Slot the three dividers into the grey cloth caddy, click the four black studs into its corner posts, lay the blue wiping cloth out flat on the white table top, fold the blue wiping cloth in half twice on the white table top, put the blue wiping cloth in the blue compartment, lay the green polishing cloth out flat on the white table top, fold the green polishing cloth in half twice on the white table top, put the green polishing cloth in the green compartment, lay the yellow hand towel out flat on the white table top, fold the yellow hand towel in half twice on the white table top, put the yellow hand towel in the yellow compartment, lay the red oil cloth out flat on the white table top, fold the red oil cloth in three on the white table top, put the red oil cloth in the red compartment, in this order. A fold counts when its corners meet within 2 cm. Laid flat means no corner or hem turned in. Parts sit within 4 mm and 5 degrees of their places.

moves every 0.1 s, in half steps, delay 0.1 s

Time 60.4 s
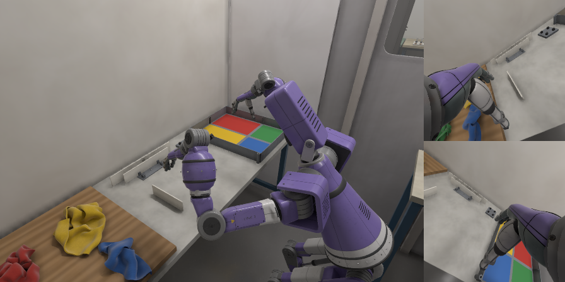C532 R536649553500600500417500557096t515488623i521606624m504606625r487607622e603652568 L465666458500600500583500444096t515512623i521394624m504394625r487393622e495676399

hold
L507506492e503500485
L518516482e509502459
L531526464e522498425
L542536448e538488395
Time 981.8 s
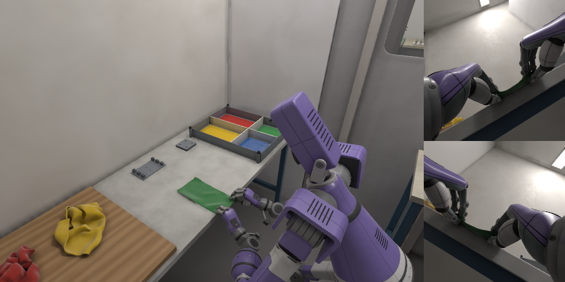C532 R521738492412536532466407512000t515536625i522551626m504550626r487549622e646741480 L506738472445536575521593470000t515462626i521448626m504447626r487453622e523724357

Rt501518494i498488496m501494497 Lt501486496i499505498m500502498
Lt501480494i499509497m500503497
Lt502480493i499510496m500505497
hold
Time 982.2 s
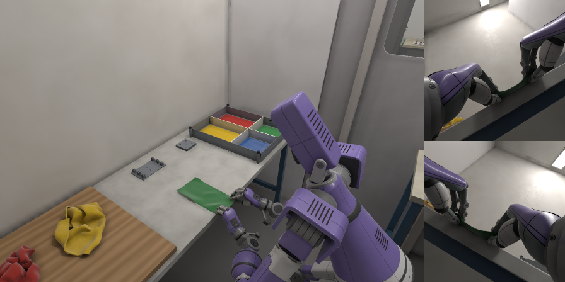C532 R521738492412536532466407512000t515536625i521550625m504550626r487547622e646741480 L506738472445536575521593470000t515462625i521448626m504447626r487453622e523724357

hold
hold
R498492502499500496500e500506473 L495490505497500497500
R497482503496500493500 L492482510493500495500
R495478503496500491500e493512442 L488478511490500494500e482488504
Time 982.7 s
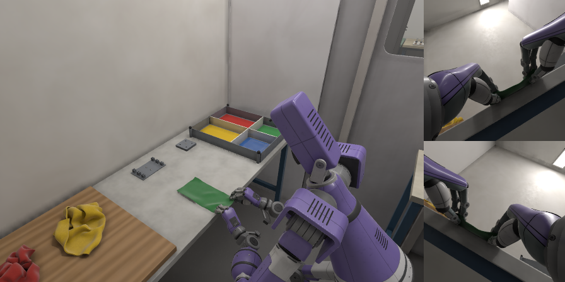C532 R520737493413538532464408513000t515536625i521550625m505549626r487547622e646741478 L505737473446538575523592469000t515461625i522449626m503447626r487453622e523724357

R493476506496500491500e488508456 L486478511492500493500t501484495i499509497
R490470508496500491500 L484476512490500494500t500490497i499506498m501503499
R479458515495498485500 L477468515483502489500i499506498
R468456522492496475500 L468460522478506484500
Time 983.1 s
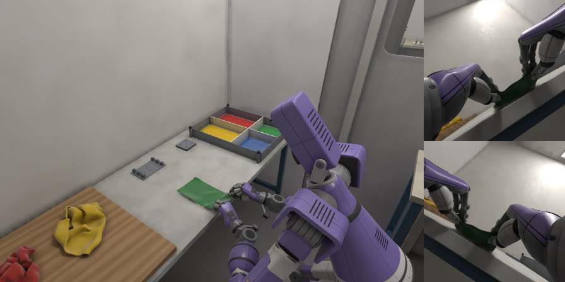C532 R518731494416545530458411516000t515536625i521550625m505549626r487547622e643743471 L502732475448547572527588462000t516460625i522448626m504449626r487453622e520721358

R463462527491496467500 L461456529474508483500t500489496i499507497
R459458528488496466500 L456450532473508481500t500490497
R459458530488494466500 L458454530473508481500t500488496i499508497m500503498
R460458531490494465500 L460458531471508482500t500487496i498509497m500504498
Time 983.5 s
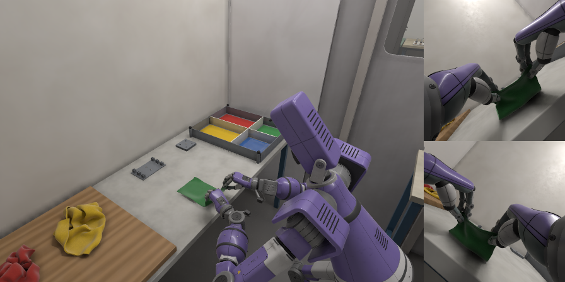C532 R510722500428565524438424521000t515536625i521550625m505549626r487547622e631734502 L493723481459565564535576445000t516460625i522447626m504448626r487453622e509712362

R462460531491494467500 L460460531469508482500t500486495i498510497e444420541
R463462529489494468500 L462462531469508482500t500484494i498511496
R463464527489496468500 L464464531472508484500t501483494m500505498
R461466527491496469500 L466468530472508484500i499511496
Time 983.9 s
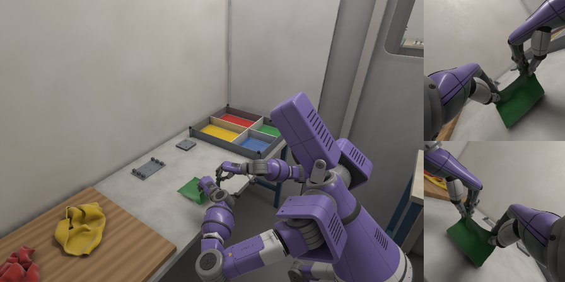C532 R503714506445582516421443522000t515536625i521550625m505549626r487547622e614721518 L485715488471582549539557428000t516459625i521447626m504448625r487453622e497696371

R458476530491494469500 L462476531469506482500
R458490532491494469500 L460488531469506482500e482434555
R455508537491496467500 L456504534470508484500
R453524537491496469500 L454522533472508486500t501483494
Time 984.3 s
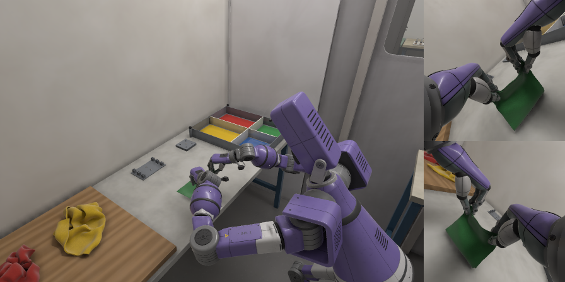C532 R494711513466594509409465522000t515536625i521550625m505549626r487547622e599708523 L477711494484594531541534415000t516459625i522447626m503449626r487453622e492681382

R454536535492498471500 L452536533473504488500
R454544535494498473500 L451542536473502488500i498512495
R458548534494500475500 L454546535475502489500
R460548533495500479500 L458548532480502492500i498513495
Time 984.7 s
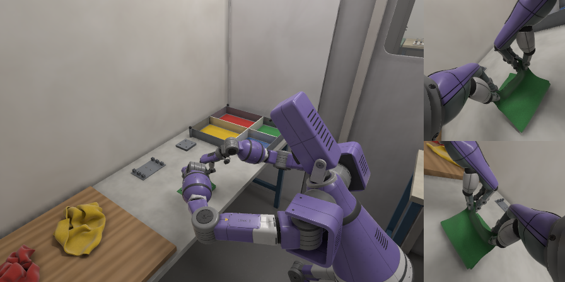C532 R485719520488599503403487521000t515536625i521550625m505549626r487547622e586700521 L468719501495599511540512409000t516458625i521446627m503449626r487453622e492676398

R469538527496500482500 L467540526484500493500
R477530524499500488500 L476532520487500495500
R489518515501500494500 L486520509
R497510507 L494512501496498501500
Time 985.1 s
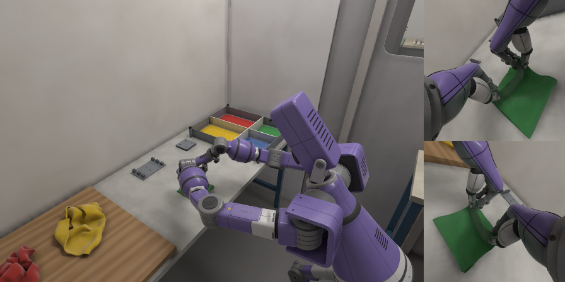C532 R479726525500600500402500521000t515536625i521550625m505549626r487547622e576694516 L462725507501600501539500408000t516458625i521446627m503449626r487453622e497677414

hold
hold
R495508507 L492510500
R490512512 L484514503
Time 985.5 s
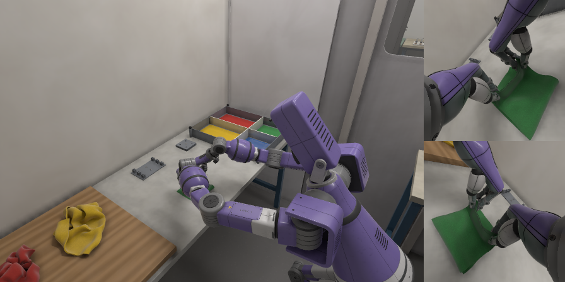C532 R479726525500600500402500521000t515536625i521550625m505549626r487547622e575694516 L462726507500600500539500408000t516458625i521446627m503449626r487453622e497677415

R484518518 L479520509
R482524518 L476524513
R484524518 L476526513
R485520516 L480526511
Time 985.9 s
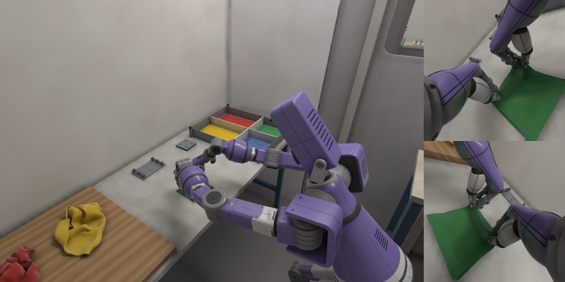C532 R475729528500600500402500521000t515536625i521550625m505549626r487547622e572692513 L458729510500600500539500408000t516458625i521446627m503449626r487453622e500678421

R489522513 L485526505
R492522512 L488526503
R494520510 L490524502
R495516507 L492520500
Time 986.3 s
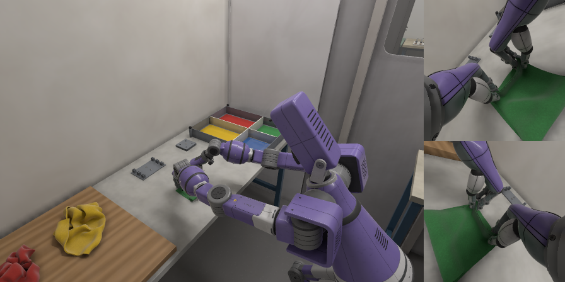C532 R472733530500600500402500521000t515536625i521550626m505548626r487547622e569690510 L455733512500600500539500408000t516458625i521446627m503449626r487453622e505679429

L493514497
R501506504 L497510497
hold
hold
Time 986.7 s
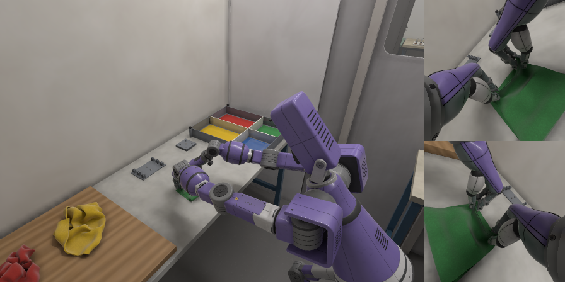C532 R472734530500600500402500521000t515536625i521550625m505548626r487547622e568690509 L454734513500600500539500408000t516458625i521446627m503449626r487453622e507679432

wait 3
R498504502t502518494i499490496m500496498 L498508498500500502500t501485494i499512495r500499500
R495504503t501513496i500494498m500499499r500502500 L496506501502500502500t500490496i499509497m501503498r500497500
R491502504t500503498i500505500m499508499r500511501 L495506503504498501500t499502499i500499499m501496499r500489501
R489502505t500504499i500504500m500505500r500507500 L495504507507498503500i500501499m501498500r500494500
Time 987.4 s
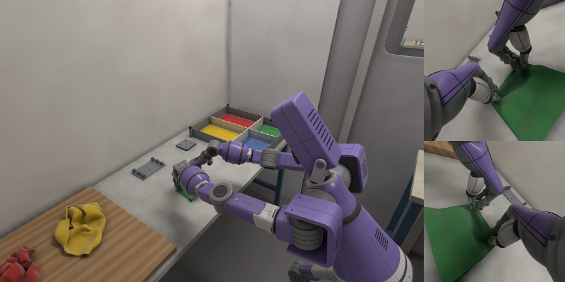C532 R471733531500600500402500521000t515536625i521550625m504549626r487548622e567689509 L454734513499600501539502408000t516458625i521446627m503448626r487453622e507679432

R488496503t500498499i500508499m500510500r500510500 L498500509507500505500t499507500i500495499m501493500r500490500
R490490500t500491499i500517498m500512500r500511499 L499494506507500505500t499514500i500488499m500487500r500489500
R496480499t500484499i500521497m500513499r501510499 L503480503507498503500t500519499i500481498m500482499r500484500
R502468498t500484500i500518500m500515500r500512500 L505468497504498501500t500517500i500483500m500485500r500490499
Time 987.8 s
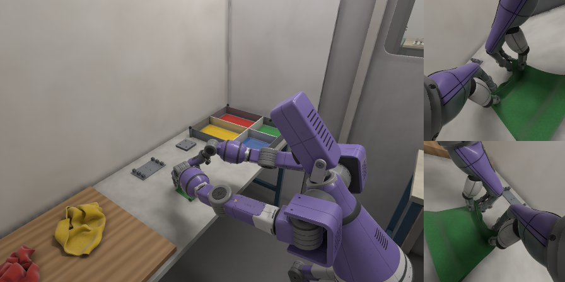C532 R469732531500600500402500521009t515535624i521557625m504560625r487560622e563685506 L453733515496600507539508408009t515465624i521441625m504441625r487441622e506680429

R505462497i500509501r500511500 L509462494504498501500t500510500i500491500m500491500r500490499e473482463
R507464496 L511464493504498501500i500497501
R505472495t500499500 L508470492502498500500
R503480495 L505478493502498500500
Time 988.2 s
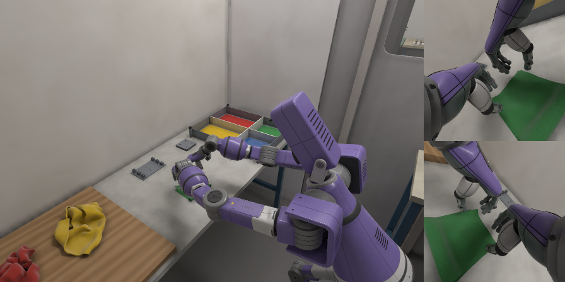C532 R469725531500600500402500521040t515519624i521575625m504574625r487574621e565684508 L455726514495599510541511409040t515481624i521426625m504426625r487427621e500677422

R502490498 L503488495
hold
hold
hold
